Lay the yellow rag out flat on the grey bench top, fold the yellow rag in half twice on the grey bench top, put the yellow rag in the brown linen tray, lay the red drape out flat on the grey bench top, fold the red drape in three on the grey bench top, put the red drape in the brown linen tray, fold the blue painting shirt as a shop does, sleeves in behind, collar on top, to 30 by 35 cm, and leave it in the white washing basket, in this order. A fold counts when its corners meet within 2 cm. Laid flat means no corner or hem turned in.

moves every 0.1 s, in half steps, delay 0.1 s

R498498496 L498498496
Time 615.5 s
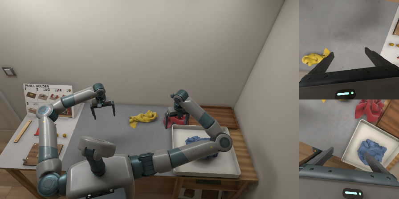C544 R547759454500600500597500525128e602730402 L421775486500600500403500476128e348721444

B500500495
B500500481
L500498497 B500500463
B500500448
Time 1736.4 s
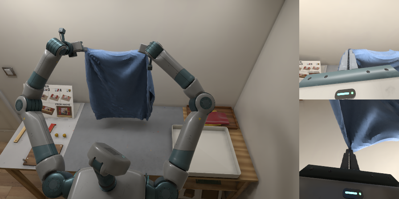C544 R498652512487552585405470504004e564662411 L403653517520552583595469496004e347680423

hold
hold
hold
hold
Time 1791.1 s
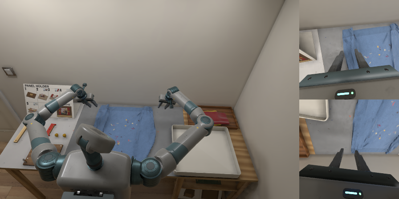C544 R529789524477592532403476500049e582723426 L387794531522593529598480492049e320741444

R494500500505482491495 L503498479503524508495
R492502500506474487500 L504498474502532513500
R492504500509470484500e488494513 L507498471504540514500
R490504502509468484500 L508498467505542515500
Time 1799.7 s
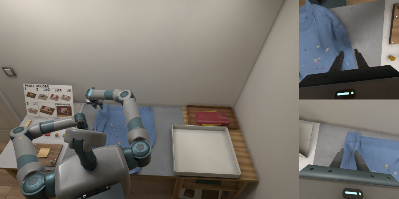C544 R394813542501594534600500496044e466725482 L389814455500600499400500504044e314739416

R503504506 L503504497
R505512515 L504512498
R504526528 L508526500
R503538538 L510538501501502499500
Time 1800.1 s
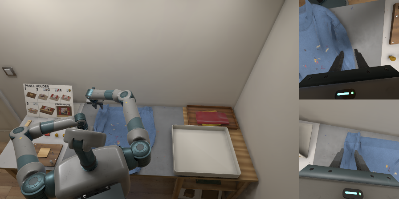C544 R394814544501594534600500496044e465727481 L389816455500600499400500504044e315741416

R505546539497502500500 L513548498
R503552535 L513554495
R501556528497500500500 L511558494
R500560521497500500500 L508558497
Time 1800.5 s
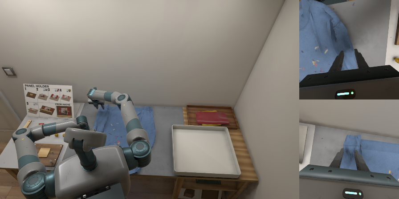C544 R394822550502595532600500495044e458735478 L391824455501600500400501504044e317746416

R502550515 L506550497
R502538507 L506534500
R503520503500500500500 L504520498
hold
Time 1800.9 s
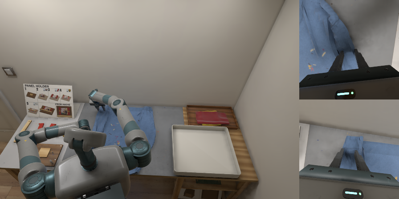C544 R394830553502595531600500495044e452740475 L392831455501600500400501505044e318750415

R503500497
hold
hold
hold
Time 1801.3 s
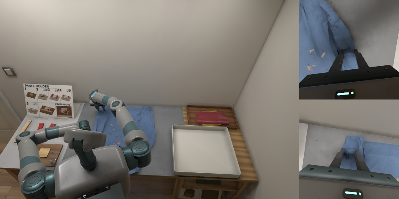C544 R394831554502595531600500495044e451741475 L392832455501600500400501505044e318750415

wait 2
R503496494
hold
R504496496
R504496496
hold
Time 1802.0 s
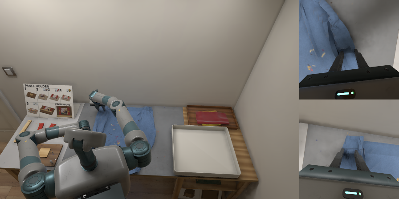C544 R394831553502595531600500495044e451741475 L392832455501600500400501505044e318750415

hold
hold
R503500497
R503502497 L501502499
R503506497 L501504499
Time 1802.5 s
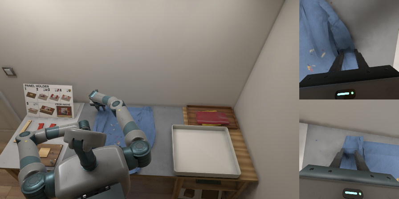C544 R394831554502595531600500495044e451742475 L392832455501600500400501505044e318750415

R501506499
R503506500 L501504499
R503506500
hold
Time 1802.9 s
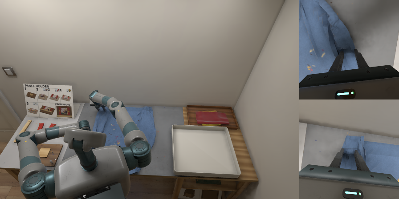C544 R394832554502595531600499495044e449743473 L392832455501600500400501505044e318751415

hold
hold
hold
R503504497501500499500 L500504500500500497500
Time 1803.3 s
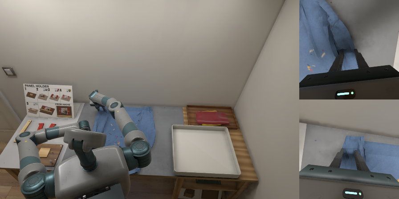C544 R394832554502595531600499495044e448743473 L392832455501600500400501505044e318751415

R503506497500500494500 L500506500500500494500
R503506497500500492500 L499506499500500492500
hold
R503504494
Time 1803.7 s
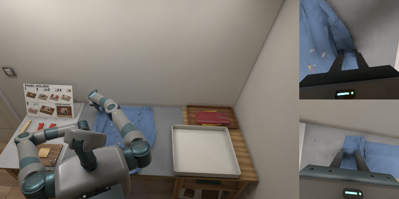C544 R394832554505595530600496495044e443744470 L392833455504600500400504505044e317751414

L501504499
R505504494
hold
hold
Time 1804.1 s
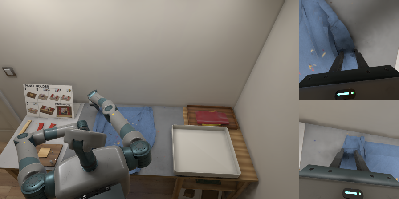C544 R394832554506595530600495495044e440745468 L392833455505600500400505505044e316751413

hold
L501504499500500500500
L501506499500500494500
L501508499499500489500
hold
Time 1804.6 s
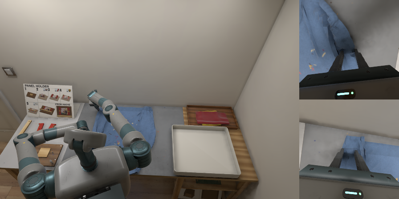C544 R394832554506595530600495495044e440745468 L392833455508600500400508505044e315752412

hold
L501504499
hold
hold
R505504494500500500490 L501506499500500500490
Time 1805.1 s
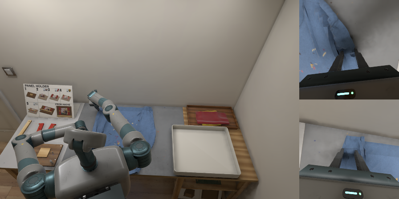C544 R394832554506595531600495495044e440745468 L392833455510599500401510505044e314752411

R507504493500500500490 L504506498500500500490
R510504492500500500490 L507504498
R514504494 L508504497499500501497
R515504492500500500497 L510504498
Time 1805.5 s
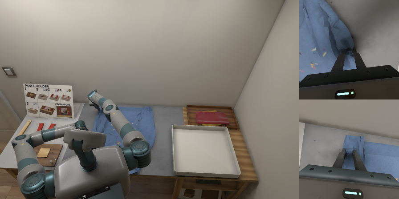C544 R394832554506595531600495495033e441745469 L392833455511599500401511505032e314753411

R514504494
hold
hold
hold
R508504494500502500490 L504506498500500500488
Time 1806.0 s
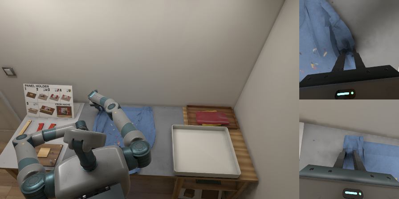C544 R395832554506595531600495495030e444744471 L393833455510599500401510505032e315753412

hold
R508506494 L504506498
R511506494500500500500 L506504497
R515506495 L510504498
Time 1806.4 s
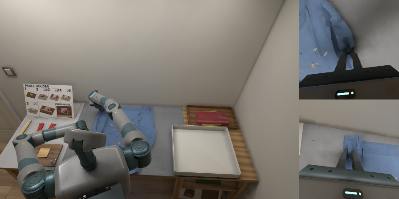C544 R395832554506595531600495494020e445744471 L393833455511599500401511505020e315753412

R517506494 L511506497
L510506498
hold
hold
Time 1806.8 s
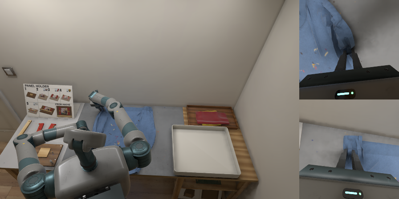C544 R396832554506595531600495495020e448743473 L394833455510599500401510505020e315753412

hold
R508506497500500500490 L504504498500500500490
L506506497
R508504497 L506506497
